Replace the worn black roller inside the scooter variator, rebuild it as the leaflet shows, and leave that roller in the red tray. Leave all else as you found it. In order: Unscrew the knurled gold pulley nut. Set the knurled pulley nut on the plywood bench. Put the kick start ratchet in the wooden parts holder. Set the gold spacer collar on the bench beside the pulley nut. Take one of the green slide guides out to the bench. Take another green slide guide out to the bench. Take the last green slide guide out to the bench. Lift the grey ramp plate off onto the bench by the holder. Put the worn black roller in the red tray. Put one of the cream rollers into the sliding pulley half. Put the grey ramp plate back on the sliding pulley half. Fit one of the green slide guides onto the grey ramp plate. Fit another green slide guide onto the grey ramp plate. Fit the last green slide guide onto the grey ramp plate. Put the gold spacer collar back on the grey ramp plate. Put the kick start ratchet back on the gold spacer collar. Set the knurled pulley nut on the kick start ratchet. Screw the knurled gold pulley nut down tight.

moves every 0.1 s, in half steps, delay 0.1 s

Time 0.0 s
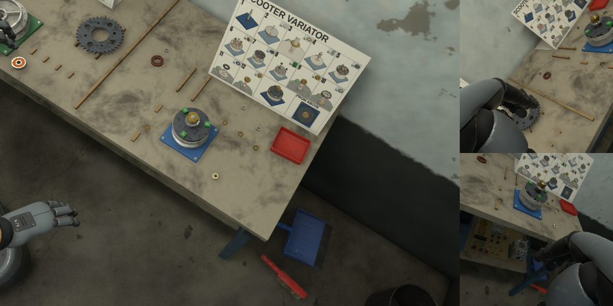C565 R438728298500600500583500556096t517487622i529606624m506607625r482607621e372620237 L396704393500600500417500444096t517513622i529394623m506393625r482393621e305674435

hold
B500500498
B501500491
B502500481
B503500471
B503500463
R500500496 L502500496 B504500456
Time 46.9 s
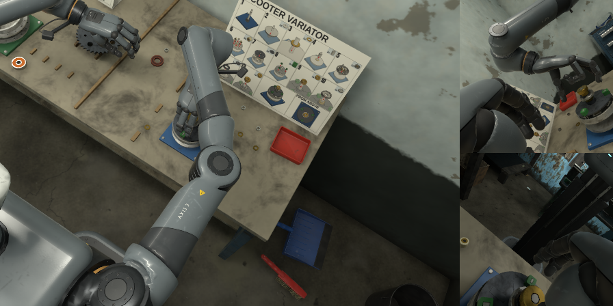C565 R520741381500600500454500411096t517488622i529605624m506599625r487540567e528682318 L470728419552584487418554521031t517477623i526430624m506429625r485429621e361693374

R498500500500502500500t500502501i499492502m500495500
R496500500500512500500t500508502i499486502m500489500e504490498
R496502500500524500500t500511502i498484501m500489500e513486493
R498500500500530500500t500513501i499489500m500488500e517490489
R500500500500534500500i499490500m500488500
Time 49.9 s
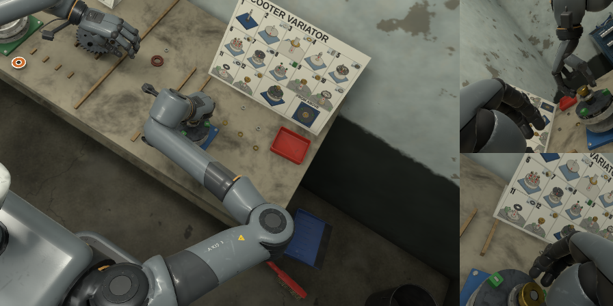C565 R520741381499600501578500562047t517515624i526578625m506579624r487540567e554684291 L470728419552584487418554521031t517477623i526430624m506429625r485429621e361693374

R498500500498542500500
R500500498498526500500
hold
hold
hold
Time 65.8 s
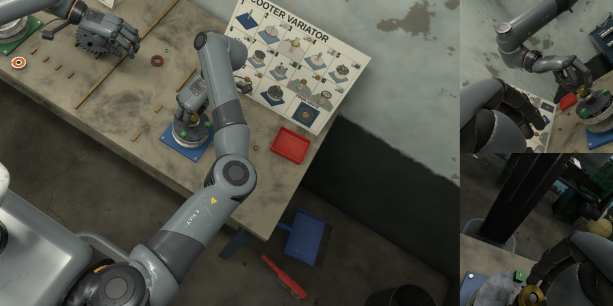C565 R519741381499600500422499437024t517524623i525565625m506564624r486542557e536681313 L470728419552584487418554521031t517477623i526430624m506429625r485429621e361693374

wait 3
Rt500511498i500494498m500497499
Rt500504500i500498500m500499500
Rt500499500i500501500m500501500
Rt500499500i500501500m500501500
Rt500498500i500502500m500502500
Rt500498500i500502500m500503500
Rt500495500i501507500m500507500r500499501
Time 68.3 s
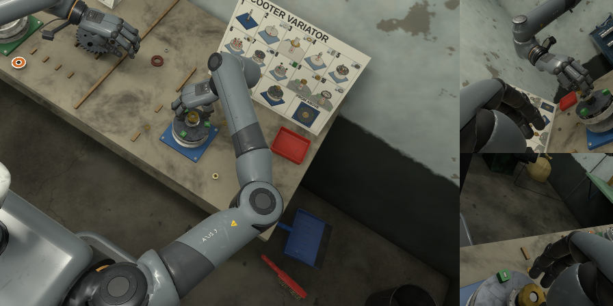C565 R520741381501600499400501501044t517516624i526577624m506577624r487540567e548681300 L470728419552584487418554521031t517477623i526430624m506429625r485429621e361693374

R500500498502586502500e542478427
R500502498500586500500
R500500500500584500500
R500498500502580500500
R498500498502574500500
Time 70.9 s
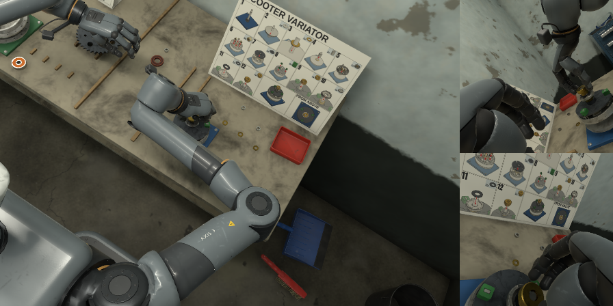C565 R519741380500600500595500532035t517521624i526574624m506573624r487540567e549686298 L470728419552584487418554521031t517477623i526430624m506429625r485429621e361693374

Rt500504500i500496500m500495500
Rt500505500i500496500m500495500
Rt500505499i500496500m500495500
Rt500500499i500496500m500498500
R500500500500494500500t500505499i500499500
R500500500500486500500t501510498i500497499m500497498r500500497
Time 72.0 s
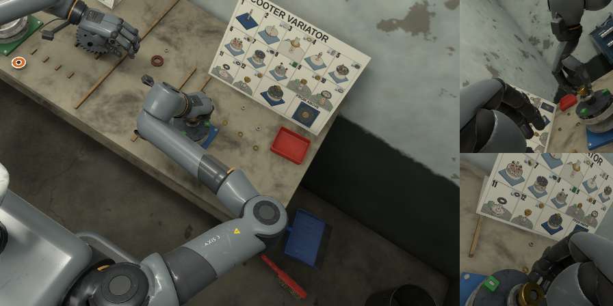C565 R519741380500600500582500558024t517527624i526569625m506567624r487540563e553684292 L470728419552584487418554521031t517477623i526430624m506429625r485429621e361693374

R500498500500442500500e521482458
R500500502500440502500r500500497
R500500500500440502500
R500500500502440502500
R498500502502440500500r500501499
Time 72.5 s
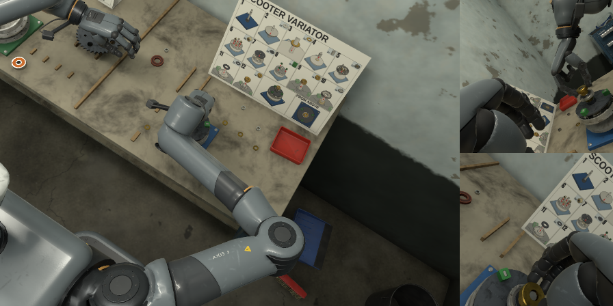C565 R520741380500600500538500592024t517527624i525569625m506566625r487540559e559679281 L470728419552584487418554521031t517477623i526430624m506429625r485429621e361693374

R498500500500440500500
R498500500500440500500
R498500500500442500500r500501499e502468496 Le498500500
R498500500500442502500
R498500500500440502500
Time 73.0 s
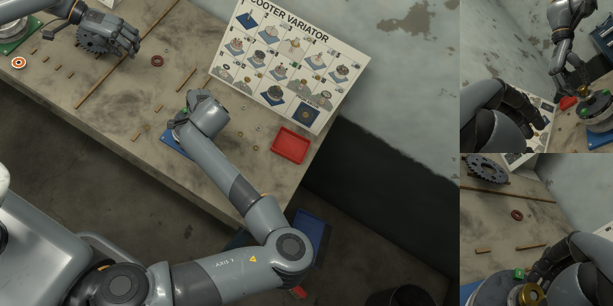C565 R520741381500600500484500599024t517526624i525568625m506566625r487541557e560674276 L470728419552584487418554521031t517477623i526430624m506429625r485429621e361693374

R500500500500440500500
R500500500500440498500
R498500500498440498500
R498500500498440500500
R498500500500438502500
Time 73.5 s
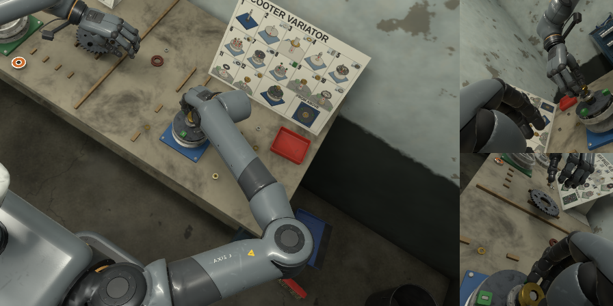C565 R520741381500600500434500575024t517526624i525568625m506566625r487542557e559671281 L470728419552584487418554521031t517477623i526430624m506429625r485429621e361693374

R498500500500438502500
R496500500500440500500
R496500498500440498500
R498500498498440498500
R498502498498438500500e465508555
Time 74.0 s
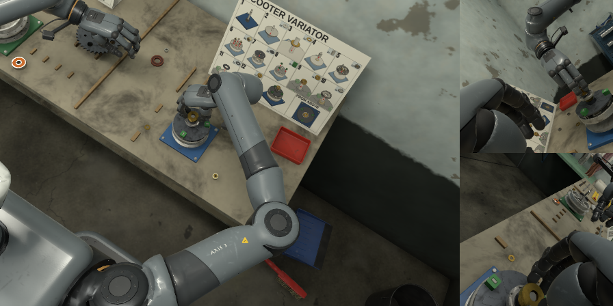C565 R520741381500600501404499528024t517526624i525568625m506566625r487542557e554679291 L470728419552584487418554521031t517477623i526430624m506429625r485429621e361693374

R498502498498438500500e461502555
R498500498498440498500
R498500498498440498500
R498500498498442498500
R498500498500444498500
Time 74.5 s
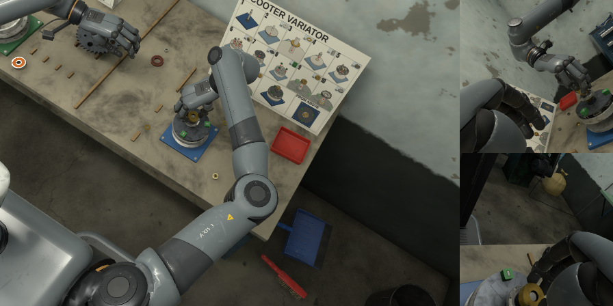C565 R520741381499600500404499472024t517526624i525568625m506566625r487542557e544680305 L470728419552584487418554521031t517477623i526430624m506429625r485429621e361692374

R498502498500452498500
R498502498498464498500
R498500496498476498500
hold
hold
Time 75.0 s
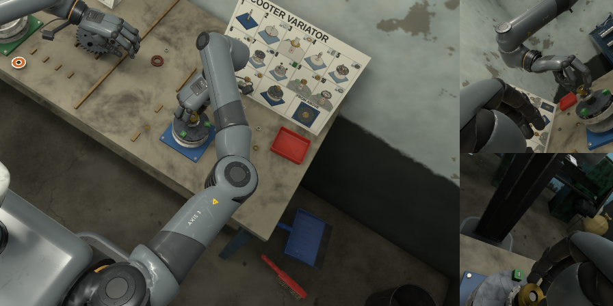C565 R520741381499600500421499438024t517525624i525568624m506565624r487542557e536681313 L470728419552584487418554521031t517477623i526430624m506429625r485429621e361692374

hold
R498498498500500500500
hold
hold
hold
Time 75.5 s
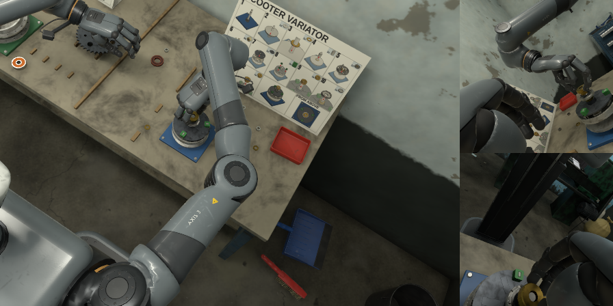C565 R520740381498600501422499437024t517525624i525568624m506565624r487542557e536681313 L470728419552584487418554521031t517477623i526430624m506429625r485429621e361692374

Rt501509498i500497499m500497499r500501500
Rt500502500i500499500m500499500r500501500
Rt500499500i500501500m500501500r500499500
R500500498t500499500i500502500m500502500r500499500
Rt500499500i500503500m500503500
Rt500499500i500503500m500503500
Rt499494499i501507500m500508500r500500502
Rt499492499m500509500r500499505
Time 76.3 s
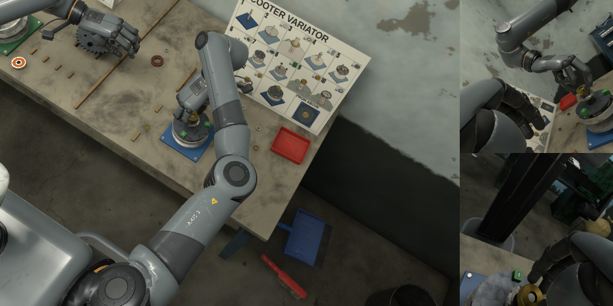C565 R519740381498600501422499437031t517522624i526570624m506568625r487542557e536681313 L470728419552584487418554521031t517477623i526430624m506429625r485429621e361692374

Rt499495499r500499505
Rt500498500r500499506
R500500500500504500500t500501500r500500505
R500500500498514498500r500500504
R502500498498524498500
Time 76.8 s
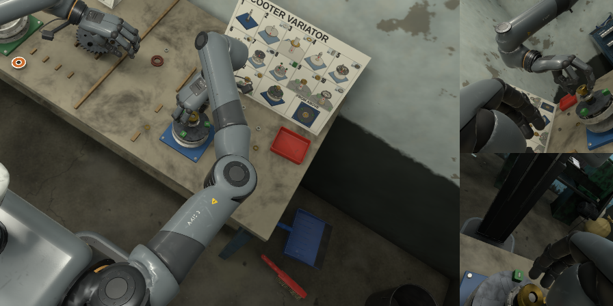C565 R519740381499600500421499438044t517516623i526576624m506577625r487540564e536681313 L470728419552584487418554521031t517477623i526430624m506429625r485429621e361692374

R502498498500530498500r500500501
R500498498500538500500
R500500498500554500500e542498457
R502500498500568500500e551496444
R502500500502578500500e556496432
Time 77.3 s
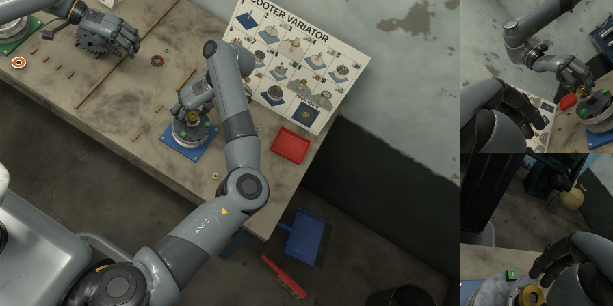C565 R520741381500600499405500468043t517517623i526576624m506577625r487540566e543681306 L470728419552584487418554521031t517477623i526430624m506429625r485429621e361692374

R500500498502584502500e554494426
R500498498500586502500e548488424
R500498500500586500500e540480427
R500502500502586500500e531472436
R500498500502584500500
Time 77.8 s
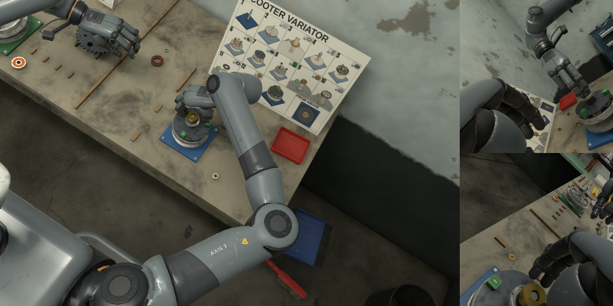C565 R520741381501600499410501543043t517517623i526576624m506577625r487540566e556678288 L470728419552584487418554521031t517477623i526430624m506429625r485429621e361693374

R500500498502580500500
R498502498502576500500
R496500500502576500500e510508473
R496500500502576500500e505524482 Le498510500
R498500500502580500500
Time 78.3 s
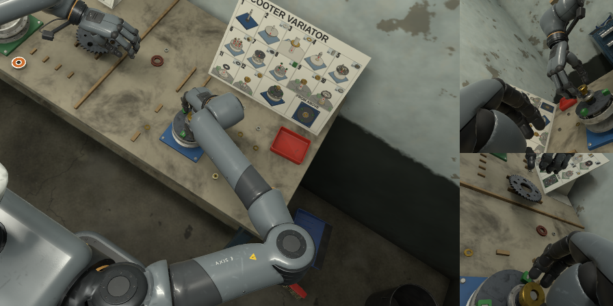C565 R520741380500600499464501593043t517517623i526576624m506577625r487540566e560673277 L470728419552584487418554521031t517477623i526430624m506429625r485429621e361693374

R500496502502584500500
R500502500500586500500
R500502502500586498500
R500500502500586498500e478524552
R500500500500586500500e471518562
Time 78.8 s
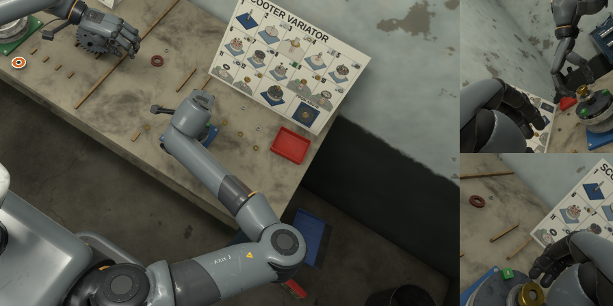C565 R520740380499600500539500592043t517517623i526576624m506577625r487540566e559682280 L470728419552584487418554521031t517477623i526430624m506429625r485429621e361693374

R500500500498582498500e467518564
R498502500498578498500e463522563
R498502500498564498500e466518551
R498500500498546500500
R500500500498526500500
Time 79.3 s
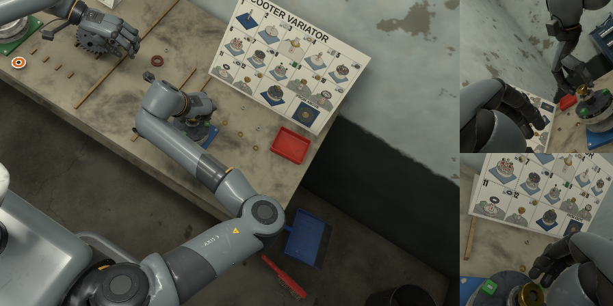C565 R519740381499600501590500543043t517517623i526576624m506577625r487540566e551687295 L470728419552584487418554521031t517477623i526430624m506429625r485429621e361693374

hold
hold
hold
Rt500501500m500499500
Rt500505500i500496500m500495500
hold
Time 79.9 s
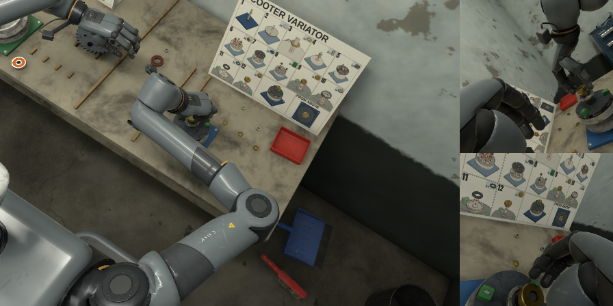C565 R519740381500600500595500532043t517517623i526576624m506577625r487540566e549688298 L470728419552584487418554521031t517477623i526430624m506429625r485429621e361693374

Ri500496500m500495500
Rt500504500i500496500m500495500
Ri500496500m500495500
Rt500503500i500496500m500495500
Rt500503500i500496500m500495500
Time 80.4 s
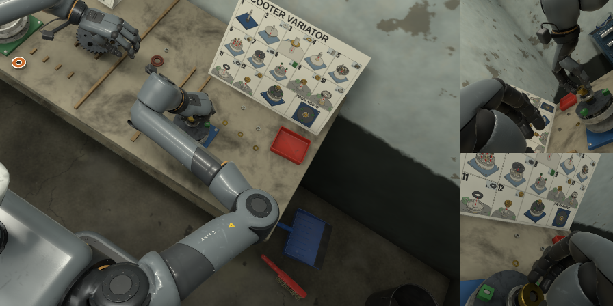C565 R519740381500600500595500532029t517523623i526570624m506568625r487540566e549688298 L470728419552584487418554521031t517477623i526430624m506429625r485429621e361693374

Rt500504500i500496500m500495500
R500500498500494500500t500502500i500499500m500499499
R498500500500484500500t501507498i500498499m500497498r500500498
R498500500500470500500t501512497i500495498m500495497r500500497
R500500498500456500500t501512497m500494498
R500498500500448500500i499493499m500493498r500500497
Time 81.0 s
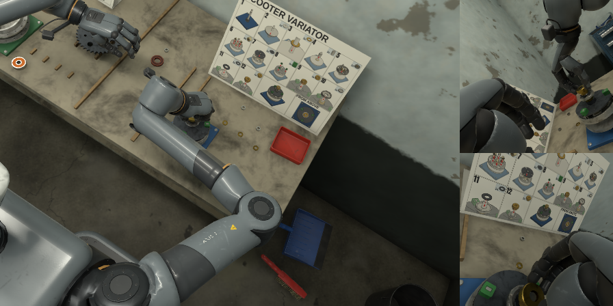C565 R519741381500600500590500544025t517525623i525568624m506566624r487540565e550687295 L470728419552584487418554521031t517477623i526430624m506429625r485429621e361693374

R500498500500442500500r500500497e527480458
R500498500502440500500e526478456
R500500500502440500500r500500497e524482454
R500500500500442502500e519484459
R498500498500442502500e517484461
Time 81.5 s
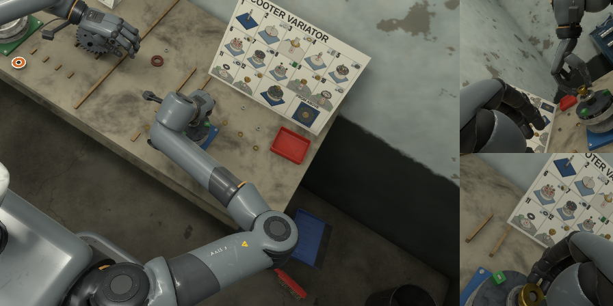C565 R520740381500600500555500583024t517525623i525567625m506565624r487540561e557682284 L470728419552584487418554521031t517477623i526430624m506429625r485429621e361693374

R498500500500440500500t500512497r500501498e513482467
R498500500500440500500e510480473
R498500498500440502500
R500500498500440502500r500501499
R500500500500440500500
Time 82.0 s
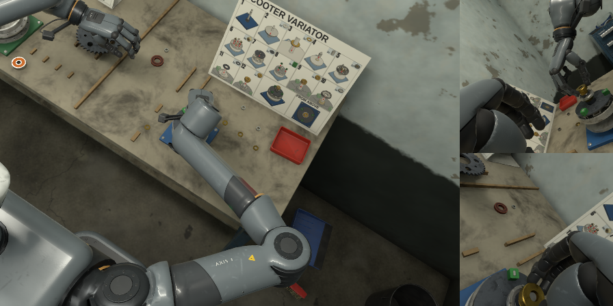C565 R520740381500600500502500600024t517526623i525568625m506566625r487541558e560677277 L470728419552584487418554521031t517477623i526430624m506429625r485429621e361693374

R500500500500442500500
R500500498500442500500
R500500500500440500500
R500500500500440500500
R500500498500440500500
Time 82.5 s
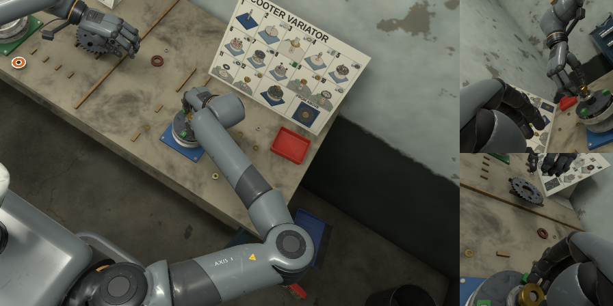C565 R520740381500600500449500586024t517526623i525567625m506566625r487542557e560672278 L470728419552584487418554521031t517477623i526430624m506429625r485429621e361693374

R500500498500438500500
R498500498500438500500
R498500498500440500500
R498500498498440500500e476514550
R498500500498440498500e472510552
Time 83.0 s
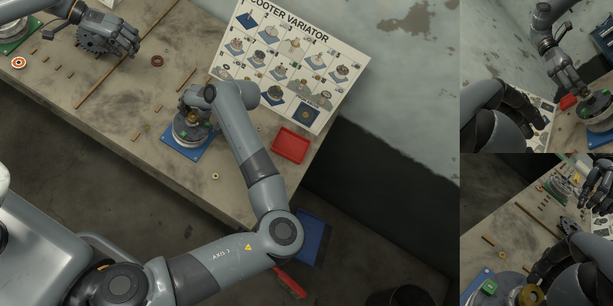C565 R520740381499600501411499546024t516525623i525567625m506566625r487542557e557678286 L470728419552584487418554521031t517477623i526430624m506429625r485429621e361693374

R500500500500440498500e470510552
R500500498500440500500e468508550
R500500498500440500500e464506553
R500500498500440498500e460502553
R498500498500440498500
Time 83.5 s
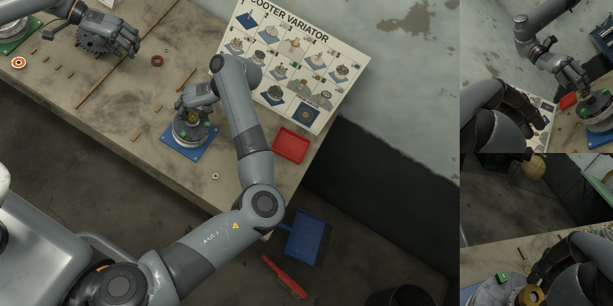C565 R520740381499600500400499491024t516525623i525567625m506566625r487542557e548680300 L470728419552584487418554521031t517477623i526430624m506429625r485429621e361693374

R498500498500444498500
R500500498500448498500
R500502500500456498500
R500502500500468498500
R500500500500482498500
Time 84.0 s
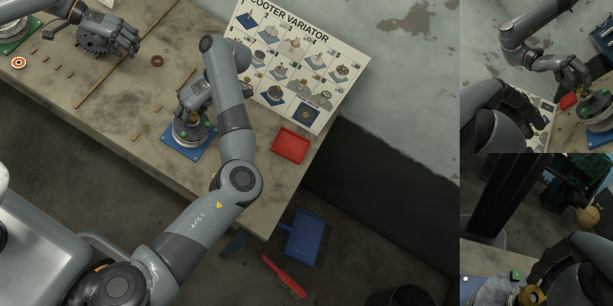C565 R520740381499600500417499444024t516525623i525566625m506565624r487542557e538681311 L470728419552584487418554521031t517477623i526430624m506429625r485429621e361693374

hold
hold
Rt501508499i500497499m500497499
Rt500502500i500499500m500499500
Rt500499500i500501500m500501500
Rt500499500i500502500m500502500
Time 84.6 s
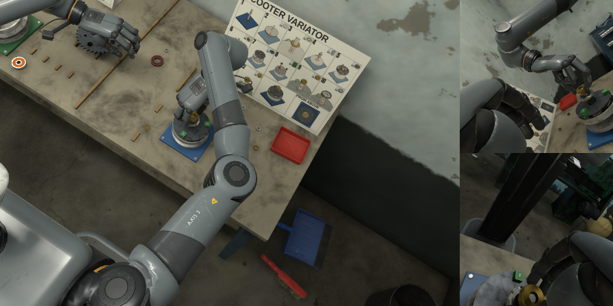C565 R519740381500600500422500438027t517523623i525567625m506566625r487542557e536681313 L470728419552584487418554521031t517477623i526430624m506429625r485429621e361693374

Rt500498500i500502500m500502500
Rt500498500i500503500m500503500
Rt500493500i501507500m500509500r500499502
Ri501508500m500509500r500499505
Rt500496500r500499505
Rr500499506
Rr500499505
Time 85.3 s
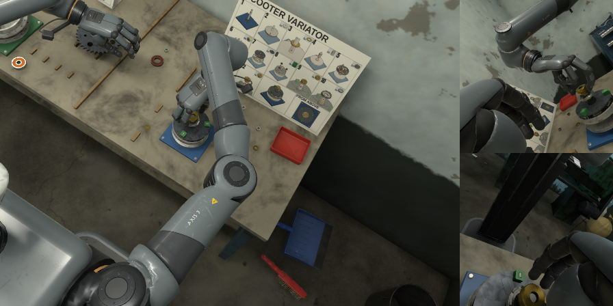C565 R520740381500600500422500438043t516516623i526576625m506576625r487541561e536681313 L470728419552584487418554521031t517477623i526430624m506429625r485429621e361693374

hold
R500500498500502500500r500500502
R500498498500514500500
R500498500500524500500
R500498500500530500500e524496482
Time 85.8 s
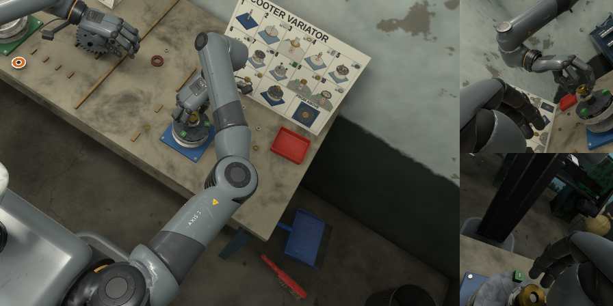C565 R520740381500600500419500441044t516516623i526577625m506577625r487540566e537681312 L470728419552584487418554521031t517477623i526430624m506429625r485429621e361693374

R500500498500538500500e530494474
R500498500500554500500e542498457
R500498500500568502500e549498444
R502502498500578502500e554498432
R502500498502584500500e554492426
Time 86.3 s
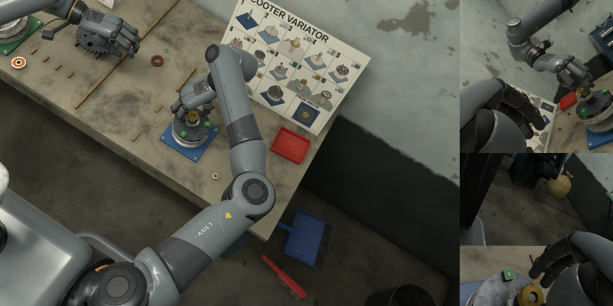C565 R520740381500600499402500481044t516516623i526577625m506577625r487540566e546680303 L470728419552584487418554521031t517477623i526430624m506429625r485429621e361693374

R500500498502586500500e548488426
R498498498502586502500e540478431
R498500498500586502500
R500502498500584500500
R500500500502580500500
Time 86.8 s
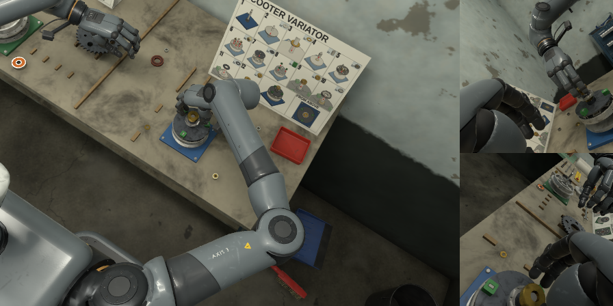C565 R520740381500600499418501557044t516516623i526577625m506577625r487540566e558675284 L470728419552584487418554521031t517477623i526430624m506429625r485429621e361693374

R500500500502576500500
R498500500502574500500e508504475
R498498500502574500500e505524482
R498500500502578500500e502528494 Le502500500
R500498502502582498500
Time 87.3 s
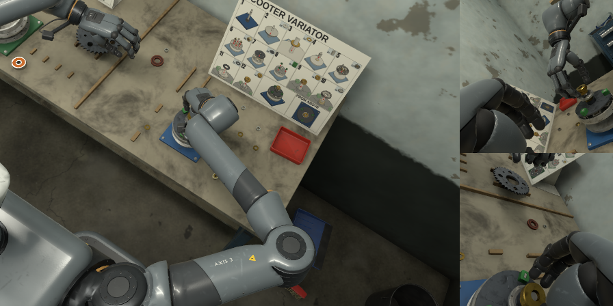C565 R520740380499600499476501597044t516516623i526577625m506577625r487540566e560673276 L470728419552584487418554521031t517477623i526430624m506429625r485429621e361693374

R500500502500586498500
R500502500500586500500
R500500502500586500500e480524551
R500502500498586498500e473520562 Le500494502
R500500500498584498500e467520566
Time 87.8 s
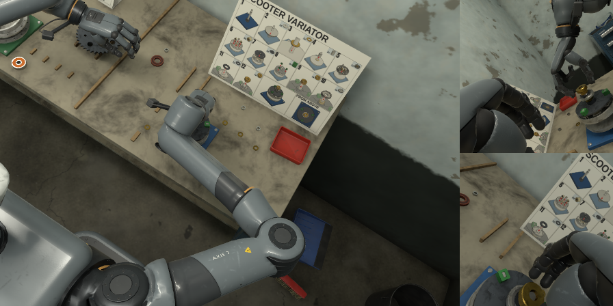C565 R520740380498600500552501585044t516516623i526577625m506577625r487540566e558681283 L470728419552584487418554521031t517477623i526430624m506429625r485429621e361693374

R498500500498578498500e463520563
R498500500498564498500e466518551
R498500500498548498500e473512538
R500502500498528498500
R500500500
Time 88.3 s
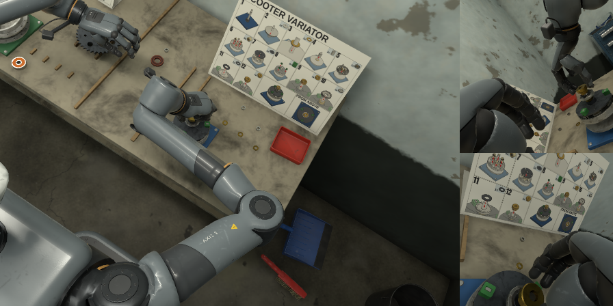C565 R519740381499600501593500537044t516516623i526577625m506577625r487540566e550685297 L470728419552584487418554521031t517477623i526430624m506429625r485429621e361692374

R500498500500502500500
hold
Rt500501500m500499500
Rt500505500i500495500m500495500
hold
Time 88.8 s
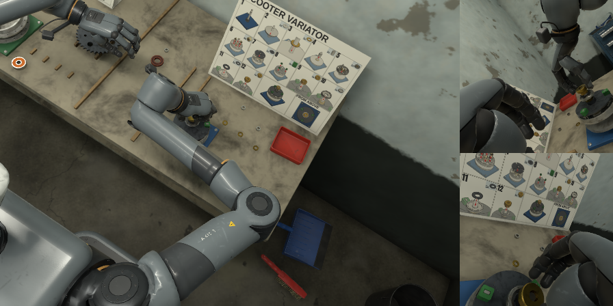C565 R519740381500600500595500532043t516517623i526577625m506576625r487540566e549686298 L470728419552584487418554521031t517477623i526430624m506429625r485429621e361692374

Rt500505500i500495500m500495500
Rt500504500i500495500m500495500
Rt500504500i500495500m500495500
Rt500504500i500495500m500495500
Rt500504500i500499500m500495500
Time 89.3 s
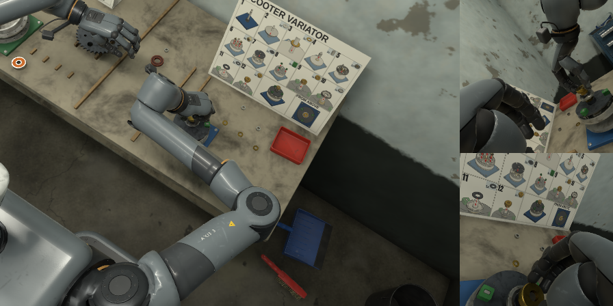C565 R519740381500600500595500532028t516523624i526569625m506568625r487540566e549686298 L470728419552584487418554521031t517477623i526430624m506429625r485429621e361692374

R500500498t500501500m500499500
R500500498500494500500t501504499i500497499m500498499
R500500500500484500500t501509498i500494499m500496498r500500497
R500500500500472500500
R500500498500458500500i500494499m500495498r500500497
R500500500500448500500t500509498r500500497
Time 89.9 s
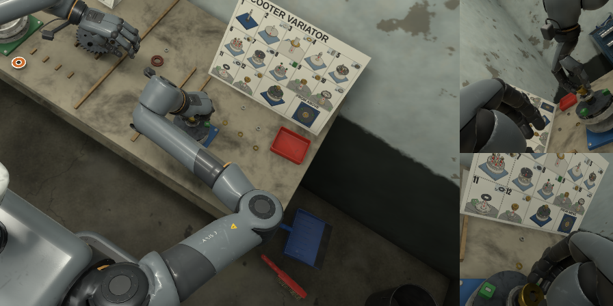C565 R519740381500600500590500543025t517525623i525568625m506566625r487540564e550685296 L470728419552584487418554521031t517477623i526430624m506429625r485429621e361692374

R500500500500444500500r500500497e525482460
R500500498500442500500t500511498i500494499m500495499r500500497e526480456
R500500500500440500500i499493498m500494498r500500497e524482454
R500500500500440502500t501512497e519486457
R500500498500440502500r500501498e517484459
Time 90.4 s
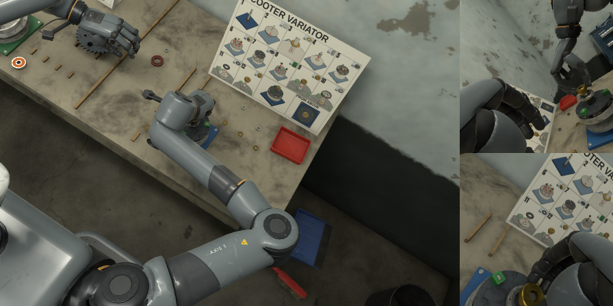C565 R520740381500600500556500583025t517525623i525568625m506566625r487540560e557681285 L470728419552584487418554521031t517477623i526430624m506429625r485429621e361692374

R500500498502440500500r500501498e513484467
R498500500502442500500
R498500500500442502500
R500500498500440502500r500501499
R500500500500440500500
